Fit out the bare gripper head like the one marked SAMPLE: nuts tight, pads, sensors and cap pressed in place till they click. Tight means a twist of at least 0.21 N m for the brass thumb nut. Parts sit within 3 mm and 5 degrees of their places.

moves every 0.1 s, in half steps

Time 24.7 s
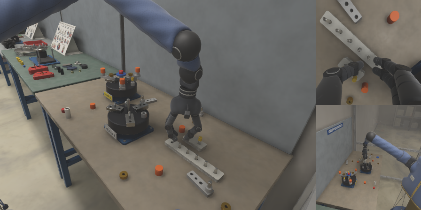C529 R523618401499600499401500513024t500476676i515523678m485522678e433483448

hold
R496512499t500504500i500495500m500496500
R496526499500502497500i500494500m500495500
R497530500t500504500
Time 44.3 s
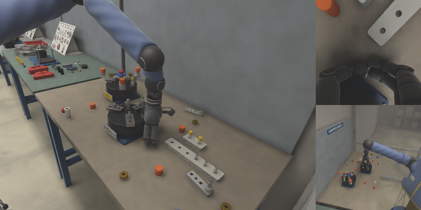C529 R495635416500600500486500401001t500486658i515509659m485511659e415495470

Rt500503499m500497499
hold
hold
hold
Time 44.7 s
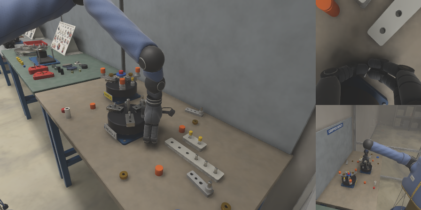C529 R495635416500600500486500401000t500488657i515509658m485510659e415495470

hold
R498494499
R498490499
R496486499
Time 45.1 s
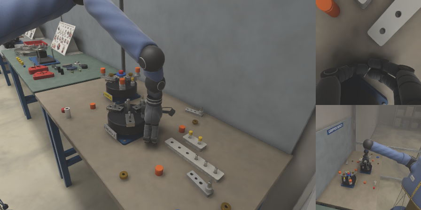C529 R495635416500600500486500401000t500488658i515509658m485510659e415495470

R496482499
R498478499
R498478499
R498478499
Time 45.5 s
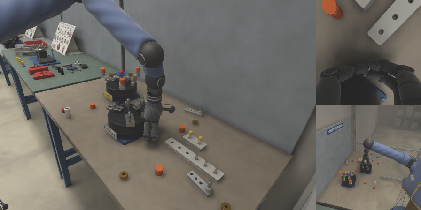C529 R495632416500600500486500401000t500488658i515509658m485510659e413492470

R498478499
hold
hold
hold
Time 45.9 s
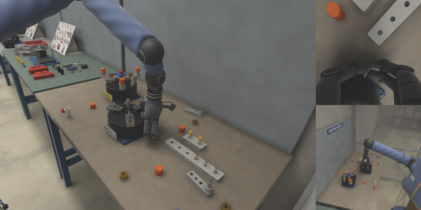C529 R495629416500600500486500401000t500488658i515509658m485510659e413491469

hold
R496496499
hold
R498486499
R503472497
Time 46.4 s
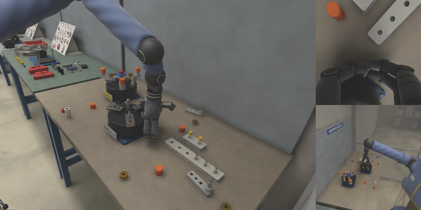C529 R494629416500600500486500401000t500488658i515509658m485510659e412491469

R503458497
R501450496e496474489
R501444496e495470488
R503442497e495470488
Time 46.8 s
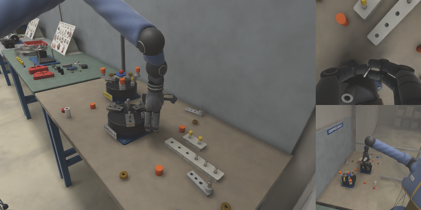C529 R495619415500600500486500401000t500488658i515509658m485510659e410484467

R503432497499500502500e492466485
R504418495e487458481
R502408494e484454479
R502400494e482450477
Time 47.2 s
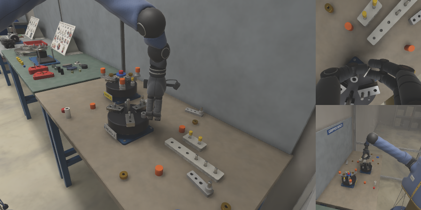C529 R496603414500600500486500401000t500488658i515509658m485510659e406475464

R503402497e484452476
R503404497e485454474
R503420497e488462477
R501440496m500497499e495474481
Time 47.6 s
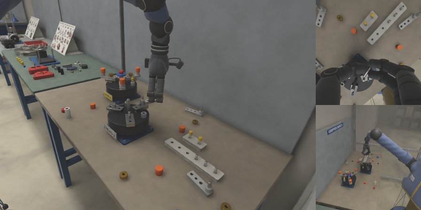C529 R497586414500600500486500401000t500488658i515509658m485510659e400464459

R500464497e502488488
R498482499500500500500e505496494
Ri500499500
hold
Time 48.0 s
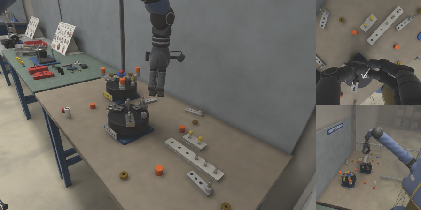C529 R498580414500600500486500401000t500488658i515509658m485510659e399461458

hold
hold
hold
R494496498
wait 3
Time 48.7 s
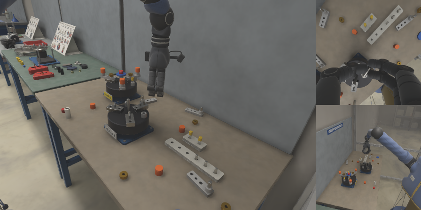C529 R497580414500600500486500401000t500488658i515508658m485510659e399461458

B500503504
B498511516
B496523532
B494534546
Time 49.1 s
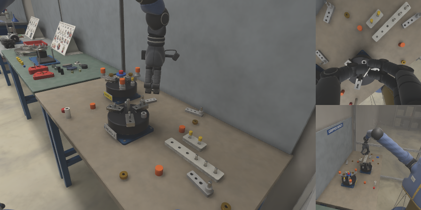C529 R491580425499600500491500400000t500488658i515508658m485510659e389461465

B492542558
B490548567
R501498496 B489550571
B490549568
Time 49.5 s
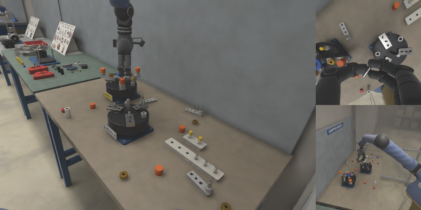C529 R456579466500600499510499400000t500488658i515508658m485510659e350461486

B491544562
B493537551
B495527537
B498515520
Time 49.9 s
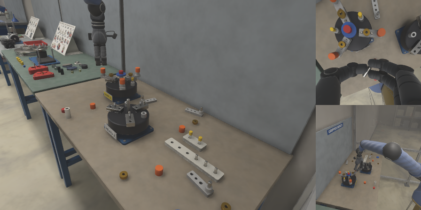C529 R423579494501600499524499403000t500488658i515508658m485510659e316462498

hold
hold
hold
hold
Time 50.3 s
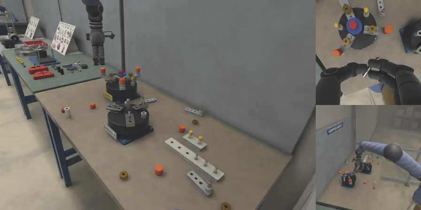C529 R421580496500600499526499403000t500488658i515508658m485510659e313462499

hold
hold
hold
R501500496500500497500
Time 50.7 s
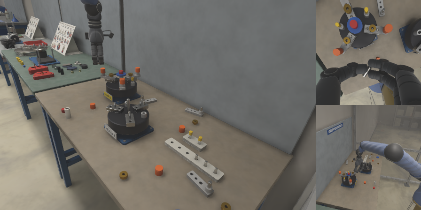C529 R421580496500600500526500403000t500488658i515508658m485510659e313461498

R506506487498504487500
R511512475495510475500
R522512458491516461500
R535510443486518452500
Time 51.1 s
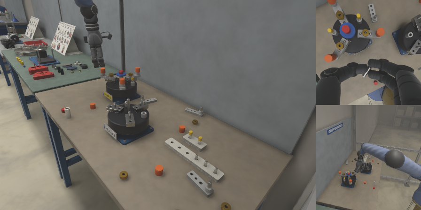C529 R424582491516599496519493402000t500488658i515508658m485510659e303469505

R541512435481520445500
R544512435480522444500e409638567
R543512437477522444500e418634554
R542512438475520445500e430636546
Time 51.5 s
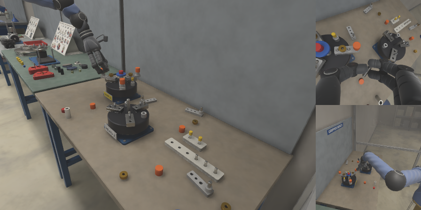C529 R435585477549584478498476403000t500488658i515508658m485510659e285493517

R542514438474520447500e444630539
R544518438470522446500e466610529
R546522436469522447500e488598524
R544526438467520449500e509600523
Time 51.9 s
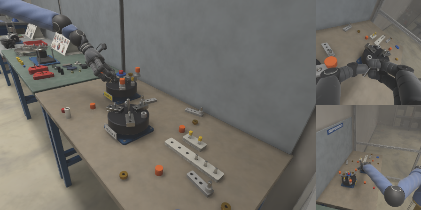C529 R445588464570556455472463411000t500488658i515508658m485509659e278514523

R542532441469518453500e523624525
R539538444471516457500e539630522
R534546450471516463500e548640517
R530558455475514468500e543656510
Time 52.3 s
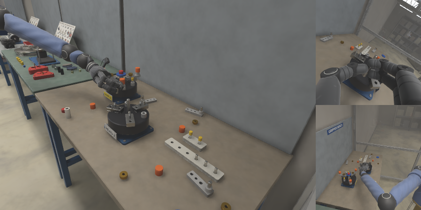C529 R454595452574523437450457425000t500488658i515508658m485509659e285537527

R523560467481510476500e534642503
R511550481489504488500e524598497
R504526493e513542498
R497512495498500499500e510520498
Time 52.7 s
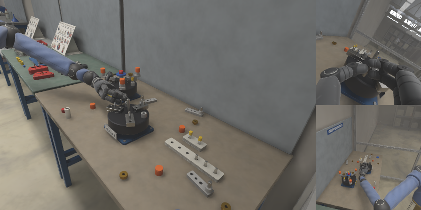C529 R457605448573510433443456431000t500488658i515508658m485509659e290556527

hold
hold
hold
hold
hold
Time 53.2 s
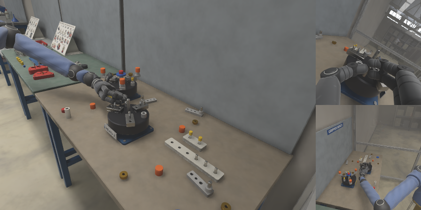C529 R457606448573509433442456431000t500488658i515508658m485510659e290557527

R498494499
hold
R497496500
hold
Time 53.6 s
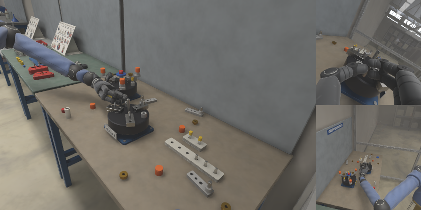C529 R457606448573509433442456431000t500488658i515508658m485510659e290557527

hold
R500498497
R500500497
R497502497
R497502497
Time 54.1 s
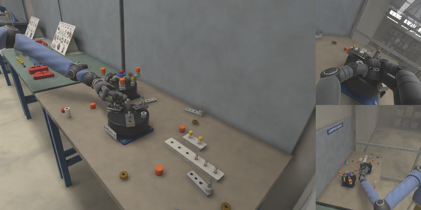C529 R457606448573509433442456431000t500488658i515508658m485510659e290557527

hold
R498498499
R498498499
hold
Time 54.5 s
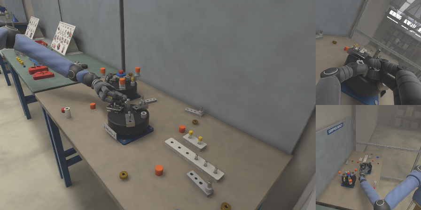C529 R457607448573509433442456431000t500488658i515508658m485510659e290558527

hold
Rt500501500m500498499
R498500499t500499500m500499500
Rt500498500i500502500m500502500
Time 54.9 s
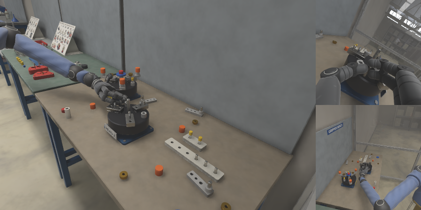C529 R457607448573509433442456431000t500487658i515508658m485510660e290558527

Rt500497500i500503500m500503500
Rt500496500i500505500m500505500
Rt500492500i500510501m500509500
Rt500492500i500511501m500510500
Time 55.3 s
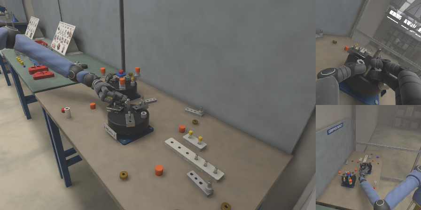C529 R457607448573509433442456431012t500481658i515515659m485516660e290558527

Rt500493500i500510501
hold
Ri500503501
Rm500502501
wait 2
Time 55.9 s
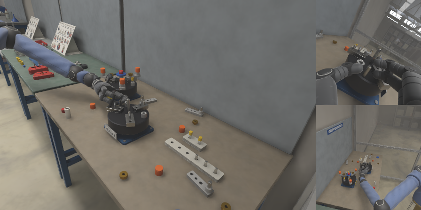C529 R457607448573509433442456431025t500476658i515523660m485523660e290558527

hold
R497496497
R494494500
R490490505
R485484511
R480482514
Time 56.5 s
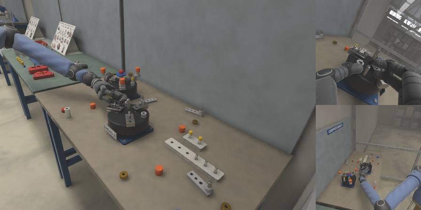C529 R455606450573509433442456431025t500476658i515523660m485523660e288557527

R477482518m500499500
R481478513502500501500
R489472507502498507500
R496472499507494519500
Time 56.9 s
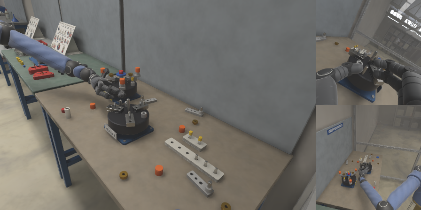C529 R452602453574511433444455430024t500476658i515523660m485522660e284552527

R500478494513488537500e512402502
R501482493517486548500e535368496
R501486496522498552500e553368493
R504488495526512550500e578388488
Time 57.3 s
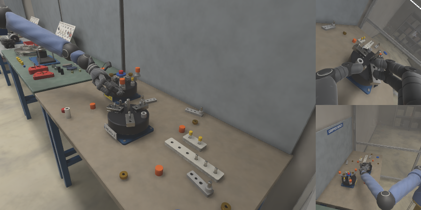C529 R452600452572536440462449423024t500476658i515523660m485522660e289528527

R507488498528518550500e598396483
R507488495534522550500e621388471
R506486492541524550500e645386458
R507488488547524550500e661392445
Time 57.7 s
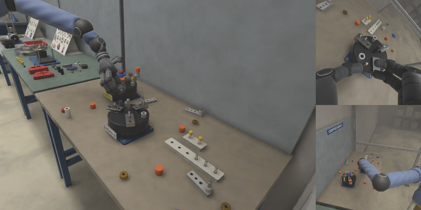C529 R453599452541574446468456416024t500476658i515523660m485522660e311506521

R509488486554526545500e672404433
R507490485559526539500e675416420
R504490485561530533500e667436416
R504492485559538523500e647444412
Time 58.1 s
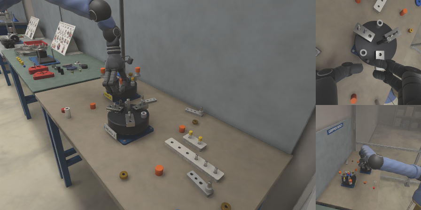C529 R454599451510597476461482410024t500476658i515523660m485522660e343489508

R504494485552546515500
R502496488533560507500
R501496490514572502500
R498498496503562500500
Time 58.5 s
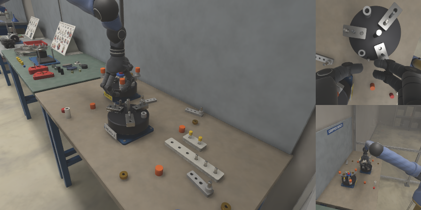C529 R455599450500600499432500426024t500476658i515523660m485522660e358477493

R500500497500540500500
R501500496500520500500
hold
hold
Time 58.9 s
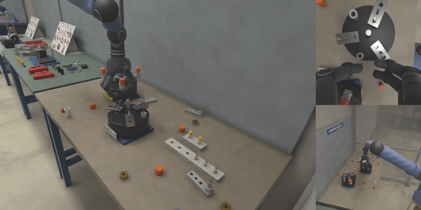C529 R455599449500600500415500447024t500476658i515523660m485522660e359475491

hold
Rt500500501m500501500
Rt500492508i500508507m500508507
Rt500473519i500529518m500529518
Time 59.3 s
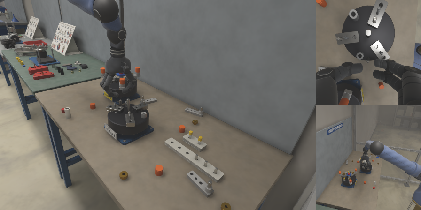C529 R455599449501600500415500447027t500474660i515524661m485524662e359475492

Rt500452520i500546519m500547519
Rt500446511i500554511m500554511
Rt500461502
Rt500477497
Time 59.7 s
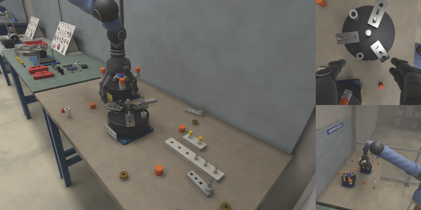C529 R455599449501600500415500447137t500419679i515579680m485579680e359475492

Rt500489498i500512498m500512498
hold
Rt500503499i500497499m500498499
R496494502500496500500t500511500i500489500m500489500
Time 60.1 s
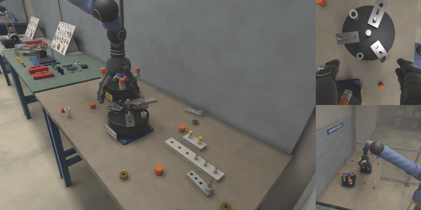C529 R455599449501600500415500447152t500409677i515589678m485589678e359475492

R495490503500490500500i500489500m500489500
R495494503500488500500t500511499i500490499m500490499
R493500502502488501500t500508499i500489499m500490499
Rt500507500i500489500m500489500
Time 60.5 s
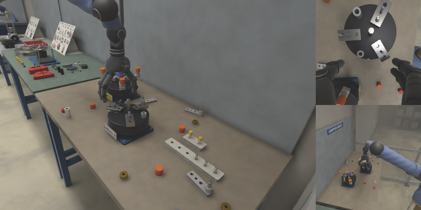C529 R454599450500600500420500440128t500424677i515573678m485574678e358476492

Rt500506500i500488500m500488500
R498496499t500506500i500487500m500488500
Rt500507500i500488500m500488500
Rt500508500i500488500m500488500
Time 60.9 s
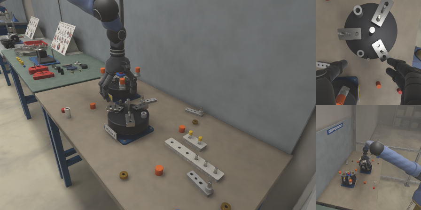C529 R454599450500600500420500440106t500431677i515559678m485560678e358476492

Rt500508500i500488500m500488500
Rt500509500i500488500m500488500
Rt500509500i500488500m500488500
Rt500510500i500488500m500488500
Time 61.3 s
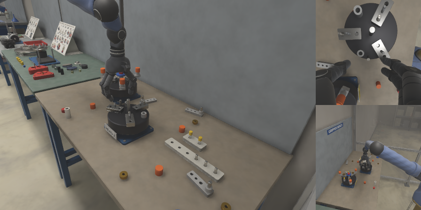C529 R454599450500600500420500440086t500440677i515547678m485548678e358476492

Rt500510500i500488500m500488500
Rt500510500i500488500m500488500
Rt500511500i500488500m500488500
Rt500512500i500488500m500488500
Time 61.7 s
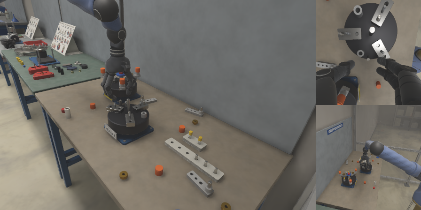C529 R454599450500600500420500440057t500453677i515532678m485532678e358476492

Rt500512500i500495500m500495500
Rt500512500i500495500m500495500
Rt500513500i500497500m500496500
Rt500509500i500499500m500499500
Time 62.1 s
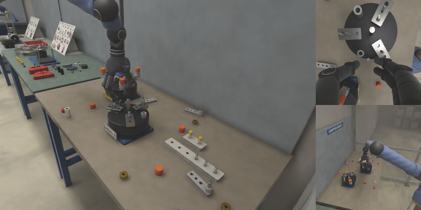C529 R454599450500600500420500440035t500468677i515524678m485525678e358476492

Rt500507498i500493499m500493499
Rt500504500i500499500m500499500
Rt500506498i500496499m500495499
Rt500513496i500492497m500492497
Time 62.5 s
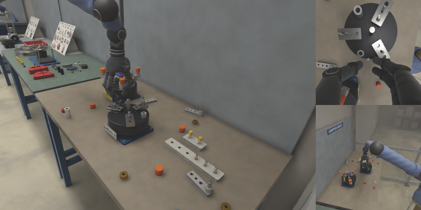C529 R454599450500600500420500440024t500475676i515521678m485521678e358476492

Rt500501500i500502500m500501500
hold
Ri500506502
Rm500503501
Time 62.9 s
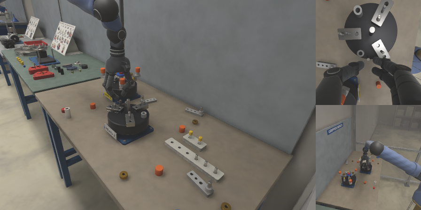C529 R454599450500600500420500440021t500478676i515521677m485521677e358476492

hold
hold
R497510497t500504500i500495500m500495500
R496524499
R497528500i500495500
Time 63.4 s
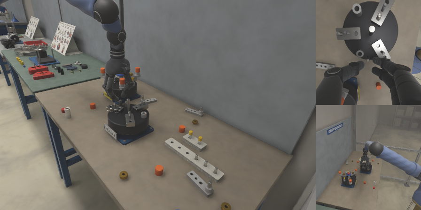C529 R454602450500600500420500440018t500479676i515520678m485519678e359477493

R498524499498498499500t500504500i500495500m500495500
R498516496t500504500i500495500m500495500
R497510497500500500500i500495500
Rt500504500i500495500m500495500
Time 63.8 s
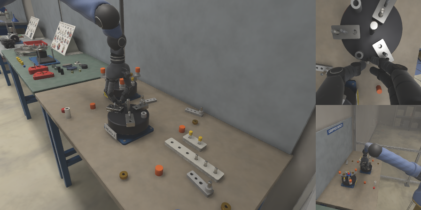C529 R454606450500600499421499439008t500483676i515514678m485514678e360480494

Rt500504500i500495500m500495500
Ri500495500m500495500
Rt500499501i500499500m500495500
Rt500502499i500497498m500499499
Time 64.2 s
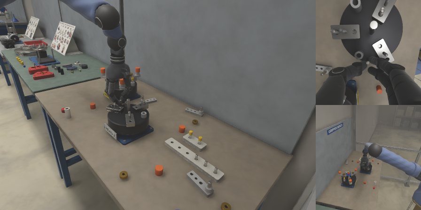C529 R454606450500600499421500439002t500486677i515511679m485509678e360480494

Rt500504498i500496498m500499499
hold
Rt500505498i500495498m500498499
hold
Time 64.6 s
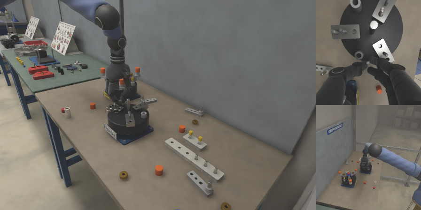C529 R454607450500600499421500439000t500487676i515511678m485508677e360480494

R497484497t500504499
R495470496
R486454486497504500500
R475450474493506502500
